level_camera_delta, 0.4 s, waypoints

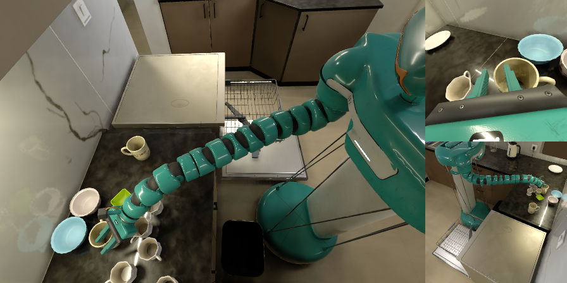R -403 724 80, -68 46 -57, -65 0 76, 34. Camera 1668, -5 84 55, 100 6 0

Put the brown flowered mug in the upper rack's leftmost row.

R498506498500502500466
